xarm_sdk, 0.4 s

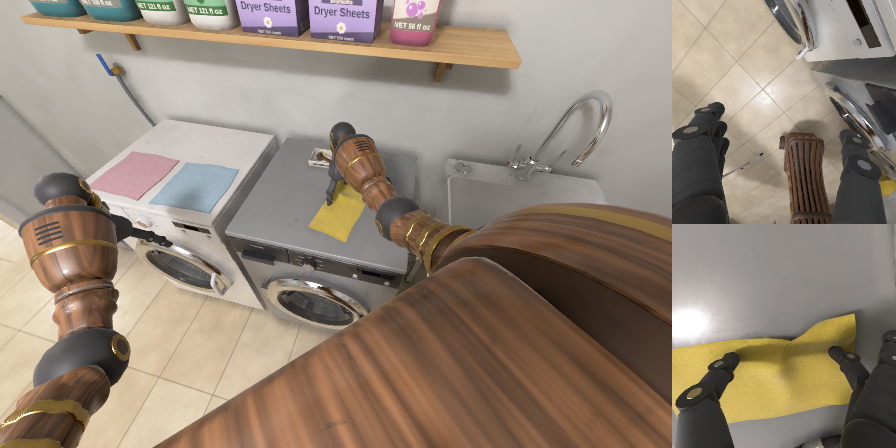R 696 -393 19, 6 2 -100, 49 -87 1, 104, tips 0 -62 145, 23 103 129, 0 60 147, -23 103 129. L 699 236 90, 0 0 -100, 0 -100 0, 126, tips 0 76 145, 23 -74 147, 0 -74 147, -23 -74 147. Camera 116 -39 675, 54 -32 -78, -51 -86 0
right.set_servo_cartesian([695.6, -392.8, 19.4, 179.3, -3.6, 29.1])
right.set_gripper_position(701)
right.move_thumb(0.0, -62.0, 145.2)
right.move_index(23.0, 102.8, 128.8)
right.move_middle(0.0, 59.6, 147.0)
right.move_ring(-23.0, 102.6, 129.1)
left.set_servo_cartesian([698.9, 236.5, 89.7, -180.0, 0.0, 0.0])
left.set_gripper_position(850)
left.move_thumb(0.0, 75.8, 144.9)
left.move_index(23.0, -74.1, 146.5)
left.move_middle(0.0, -74.1, 146.5)
left.move_ring(-23.0, -74.1, 146.5)

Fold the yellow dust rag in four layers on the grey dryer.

right.set_servo_cartesian([693.8, -398.0, 44.6, 179.3, -3.5, 30.1])
right.set_gripper_position(598)
right.move_thumb(0.0, -53.4, 146.1)
right.move_index(23.0, 98.8, 131.8)
right.move_middle(0.0, 47.4, 148.1)
right.move_ring(-23.0, 99.6, 132.1)
